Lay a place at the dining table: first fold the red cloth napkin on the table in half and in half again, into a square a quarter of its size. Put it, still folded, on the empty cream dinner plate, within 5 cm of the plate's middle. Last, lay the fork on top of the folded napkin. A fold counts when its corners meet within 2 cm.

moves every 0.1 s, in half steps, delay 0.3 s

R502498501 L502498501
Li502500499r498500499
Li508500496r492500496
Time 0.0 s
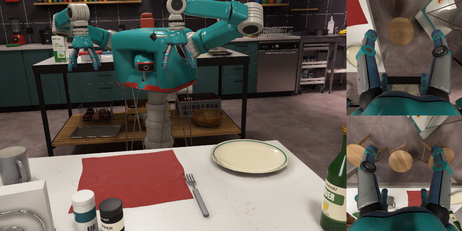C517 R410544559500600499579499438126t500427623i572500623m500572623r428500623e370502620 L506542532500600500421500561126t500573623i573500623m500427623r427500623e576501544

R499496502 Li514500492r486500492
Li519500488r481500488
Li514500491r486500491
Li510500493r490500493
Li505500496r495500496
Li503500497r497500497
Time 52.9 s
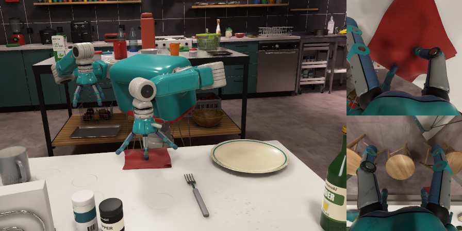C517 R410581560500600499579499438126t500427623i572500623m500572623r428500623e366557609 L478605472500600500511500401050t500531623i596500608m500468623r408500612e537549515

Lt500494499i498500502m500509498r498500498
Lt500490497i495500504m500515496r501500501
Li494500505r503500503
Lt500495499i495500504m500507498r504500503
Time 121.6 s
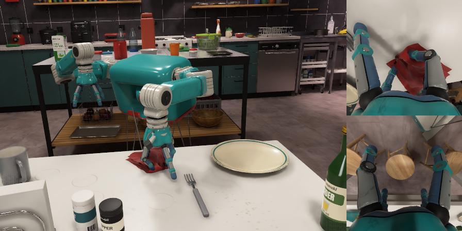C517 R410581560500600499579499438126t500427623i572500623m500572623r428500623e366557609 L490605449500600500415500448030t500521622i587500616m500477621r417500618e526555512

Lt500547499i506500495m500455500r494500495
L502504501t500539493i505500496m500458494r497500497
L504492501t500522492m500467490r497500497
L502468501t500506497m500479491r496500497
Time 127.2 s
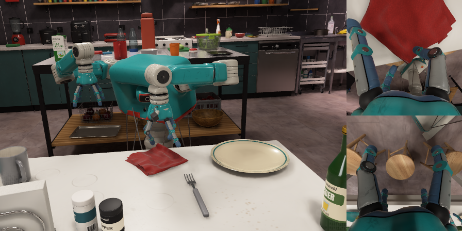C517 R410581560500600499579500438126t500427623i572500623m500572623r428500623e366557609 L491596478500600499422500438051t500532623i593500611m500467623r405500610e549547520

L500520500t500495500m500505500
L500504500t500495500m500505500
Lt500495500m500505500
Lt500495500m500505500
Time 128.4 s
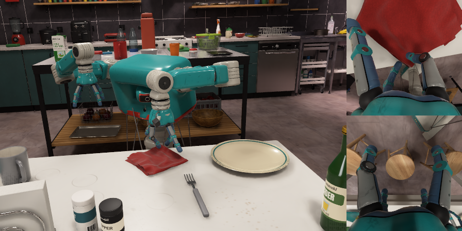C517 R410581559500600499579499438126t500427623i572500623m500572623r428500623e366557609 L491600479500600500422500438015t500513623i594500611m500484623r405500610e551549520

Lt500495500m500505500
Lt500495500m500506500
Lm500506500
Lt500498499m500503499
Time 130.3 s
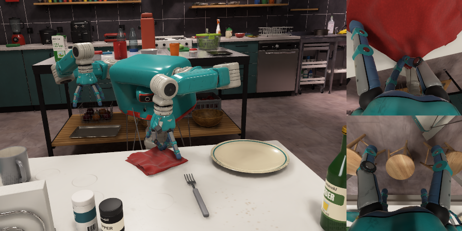C517 R410581559500600499579499438126t500427623i572500623m500572623r428500623e366558609 L491604479492599509422500438000t500503623i590500614m500494623r414500616e551550520

Li497500502m500508496r499500500
Li496500502
L500498500502502501500t500495498i497500502m500507497r499500499
L500502500r499500499
L499504502500500500500m500507496
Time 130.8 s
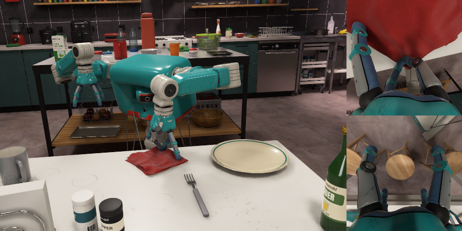C517 R410581559500600499579499438126t500427623i572500623m500572623r428500623e366558609 L491604479492599509422500438000t500503623i588500615m500493624r417500618e551550520

L501506503i499500500
Li499500500m500508496r499500499
hold
Li499500501
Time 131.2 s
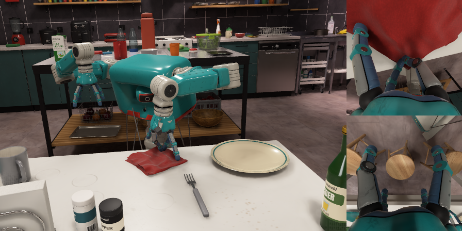C517 R410581560500600499579499438126t500427623i572500623m500572623r428500623e366557609 L491604479492599509421500438000t500503624i587500616m500493624r415500617e551550520

Lr499500500
Li499500501
hold
L501504503
hold
L502504501
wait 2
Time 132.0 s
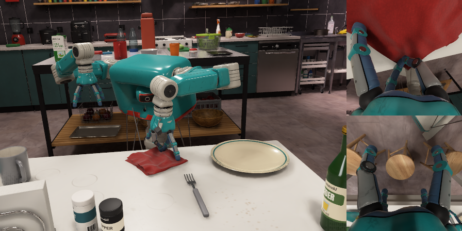C517 R410581560500600499579499438126t500427623i572500623m500572623r428500623e366558609 L491604479493599509421500438000t500502624i587500615m500494624r414500616e551550520

L502506501502506501500
L504506499502520501500
L509506499502532501500
L510506497502538501500
L510506497502538501500
L511506498502538501500
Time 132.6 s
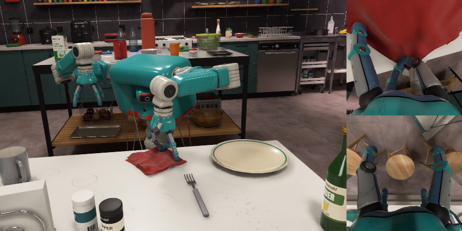C517 R410581560500600499579499438126t500427623i572500623m500572623r428500623e366558609 L491604479494599509414500449000t500503624i587500615m500494624r414500616e551551520

L511506498502538501500
L511506498502538501500
L511506498502538501500
L511506498502538501500
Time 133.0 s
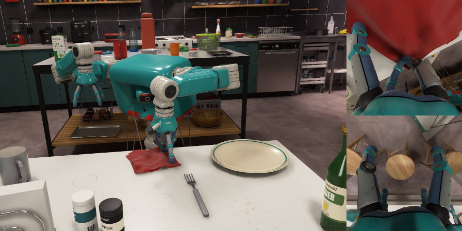C517 R410581560500600499579499438126t500427623i572500623m500572623r428500623e366558609 L493604478496599511404499472000t500503624i587500615m500494624r414500616e550551519

L511506500503538499500
L510506501503536499500
L508508501502536501500
L510506501502538501500
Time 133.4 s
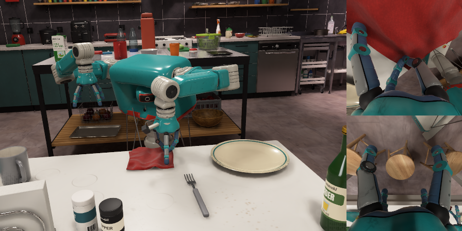C517 R410581560500600499579499438126t500427623i572500623m500572623r428500623e366558609 L495604477499599511400499500000t500503624i587500615m500494624r414500616e550552519

L512506502501538498500
L512506502501538498500
L514506503503538499500
L515506505503538499500
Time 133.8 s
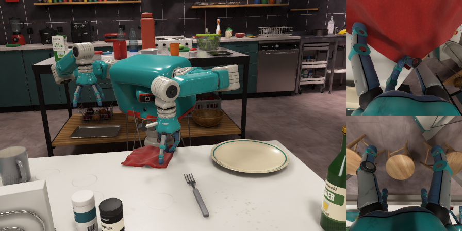C517 R410581560500600499579499438126t500427623i572500623m500572623r428500623e366558609 L497604477502599511404498528000t500503624i587500615m500494624r414500616e550552519

L514506507501538498500
L514506509501538498500
L515506512503538499500
L515504512503538499500
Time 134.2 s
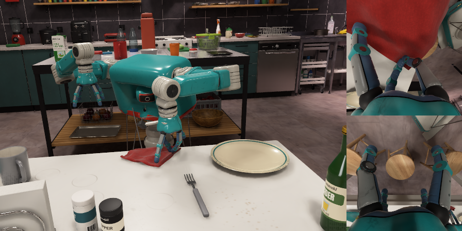C517 R410581560500600499579499438126t500427623i572500623m500572623r428500623e366558609 L499604478505599509418499557000t500503624i587500615m500494624r414500616e552552520

L515504512500538500500
L512504513500538500500
L512504513501536498500
L515504512501536498500
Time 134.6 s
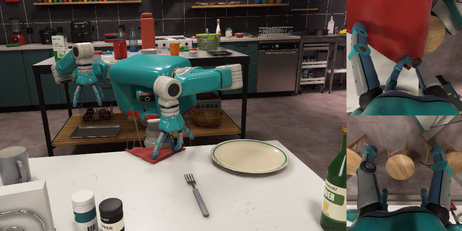C517 R410581560500600499579499438126t500427623i572500623m500572623r428500623e366558609 L501604479507599508434499575000t500503624i587500615m500494624r414500616e553552521

L515504512501538498500
L514504513502538501500
L512504513502536501500
L512502513501536498500
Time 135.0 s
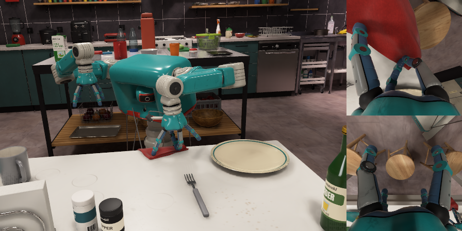C517 R410581560500600499579499438126t500427623i572500623m500572623r428500623e366557609 L504604482509599504461500592000t500503624i587500616m500494624r414500616e557550523

L513504511501532498500
hold
hold
L502504501500502500500
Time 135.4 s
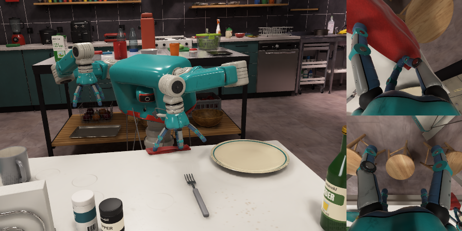C517 R410581560500600499579499438126t500427623i572500623m500572623r428500623e366558609 L506604484510599502484499599000t500503624i587500616m500494624r414500616e559550525

hold
hold
hold
hold
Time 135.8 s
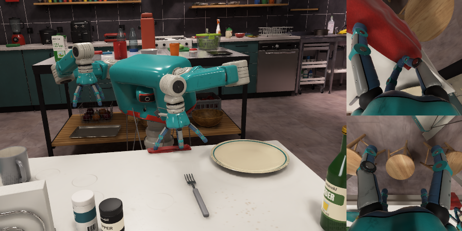C517 R410581560500600499579499438126t500427623i572500623m500572623r428500623e366558609 L507604484510600502488500599000t500503624i586500616m500494624r414500616e560549525

hold
hold
hold
hold
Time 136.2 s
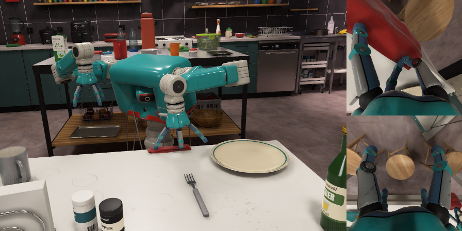C517 R410581560500600499579499438126t500427623i572500623m500572623r428500623e366558609 L507604484510600502488500599000t500503624i586500616m500494624r414500616e560549525

hold
hold
hold
hold
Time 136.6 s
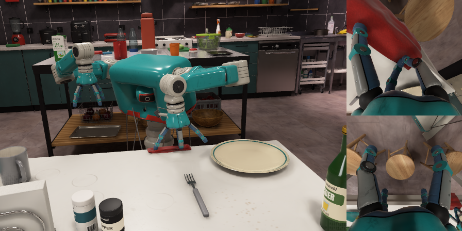C517 R410581560500600499579499438126t500427623i572500623m500572623r428500623e366558609 L507604484510600502488500599000t500503624i586500616m500494624r414500616e560549525

hold
L504504501501500498500
L504504501501500496500
L505504498500500494500
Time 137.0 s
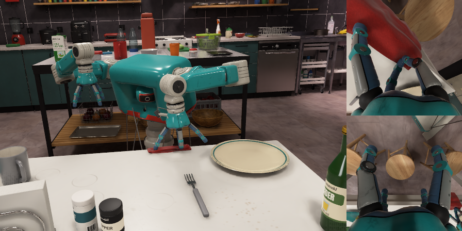C517 R410581560500600499579499438126t500427623i572500623m500572623r428500623e366558609 L507604484510600502488500599000t500503624i586500616m500494624r414500616e560549525

L501504485500500494500
L497506473
L492506461
L491506452
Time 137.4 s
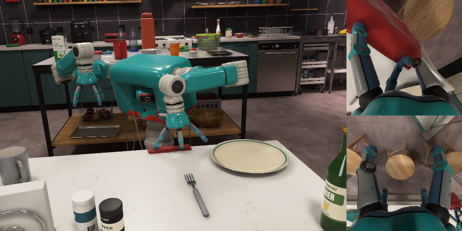C517 R410581560500600499579499438126t500427623i572500623m500572623r428500623e366558609 L507604484512599502489500599000t500503624i588500615m500494624r414500616e560549525

L488508449
L489508447
L489508447
L487508447
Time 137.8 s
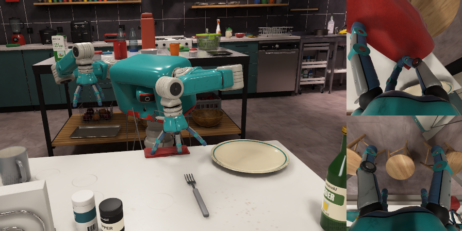C517 R410581560500600499579499438126t500427623i572500623m500572623r428500623e366558609 L505604474512599502489500599000t500503624i588500615m500494624r414500616e554552521

L487508447
L489510447
L488510449
L489508452501498496500
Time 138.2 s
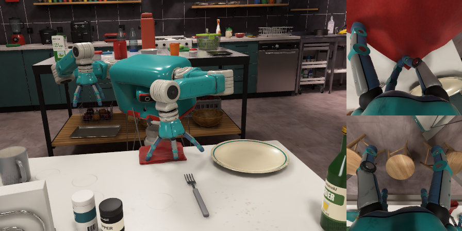C517 R410581560500600499579499438126t500427623i572500623m500572623r428500623e366558609 L501604463512599502489500599000t500503624i588500615m500494624r414500616e545555516

L491508459
L494508468
L498508482499500497500
hold
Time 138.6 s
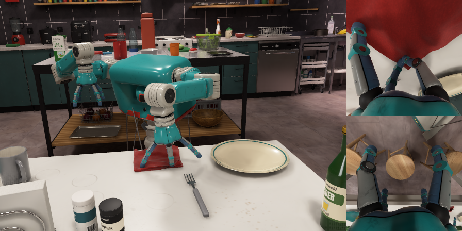C517 R410581560500600499579499438126t500427623i572500623m500572623r428500623e366558609 L499604452512599502488499599000t500503624i588500615m500494624r414500616e532558512

hold
hold
L505508504501492496500
L509508512499476496500
L512506515499466496500
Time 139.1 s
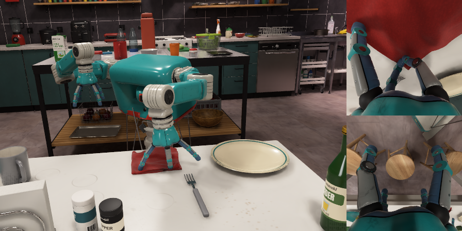C517 R410581560500600499579499438126t500427623i572500623m500572623r428500623e366558609 L498604449512599502488500599000t500503624i588500615m500494624r414500616e526558511

L515504518501464496500
L515504518501464496500
L512504519501464496500
L510504520501462496500
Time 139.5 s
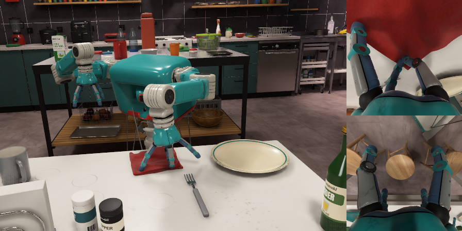C517 R410581560500600499579499438126t500427623i572500623m500572623r428500623e366558609 L499604451512599503474500597000t500503624i588500615m500494624r414500616e528558512

L510504520501462496500
L510504520501462496500
L507504522501464496500
L505504521501464496500
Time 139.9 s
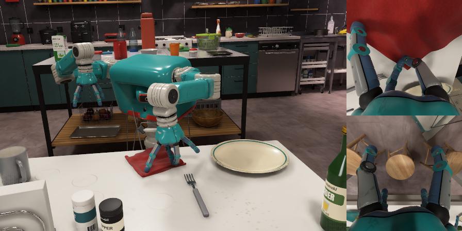C517 R410581560500600499579499438126t500427623i572500623m500572623r428500623e366558609 L501604454511599506449500586000t500503624i588500614m500494624r414500616e533558512

L504504520501464498500
L503504522503464499500
L501504522503462499500
L499504521503462497500
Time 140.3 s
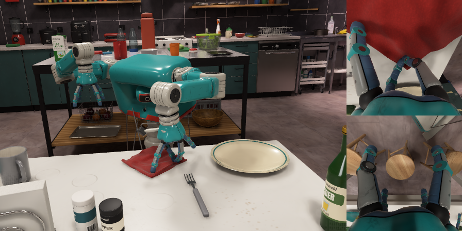C517 R410581560500600499579499438126t500427623i572500623m500572623r428500623e366557609 L502604459509599508428501569000t500503624i589500614m500494624r414500616e538557514

L498504523503464497500
L497504522501464498500
L497504520501464498500
L495504520503464499500
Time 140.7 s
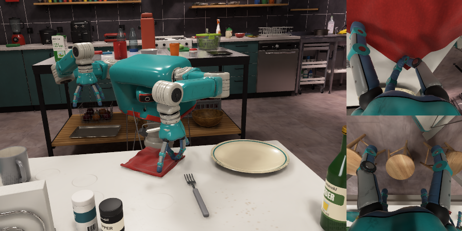C517 R410581560500600499579499438126t500427623i572500623m500572623r428500623e366557609 L501604463507599510412501547000t500503624i589500614m500494624r414500616e541557515

L493504521503464499500
L491504520503464499500
L490504518502464501500
L488504517502464501500
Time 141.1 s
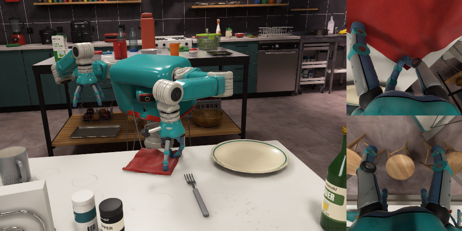C517 R410581560500600499579499438126t500427623i572500623m500572623r428500623e366557609 L500604467504599511402501522000t500503624i588500614m500494624r414500616e545557516

L488504517503462499500
L486504516503462499500
L487504514502464501500
L485504514502464501500
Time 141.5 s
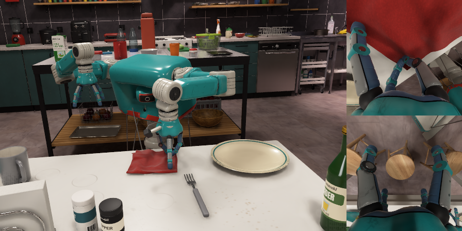C517 R410581560500600499579499438126t500427623i572500623m500572623r428500623e366558609 L497604471500599512400501491000t500503624i588500615m500494624r414500616e547556517

L485504514503464499500
L483504511503464499500
L482504511500464500500
L482504511500464500500
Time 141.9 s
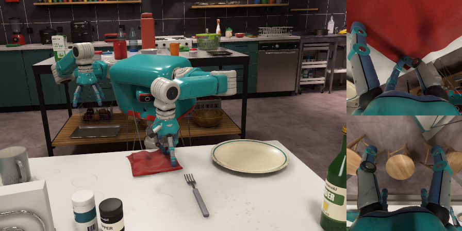C517 R410581560500600499579499438126t500427623i572500623m500572623r428500623e366557609 L494604473497599511405501467000t500503624i588500615m500494624r414500616e548556517

L482504509502464501500
L485504507502472501500
hold
hold
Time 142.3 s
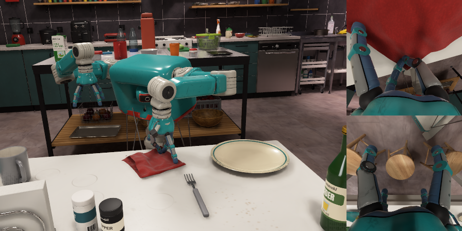C517 R410581560500600499579499438126t500427623i572500623m500572623r428500623e366558609 L490604475495599510418501443000t500503624i588500615m500494624r414500616e548556517

hold
L494504492489498496500t500501500i499500501m500502499r499500499
L488502481477498492500t500524505i503500498m500479504r495500496
L485504476483498494500t500551502i507500494m500453502r491500493
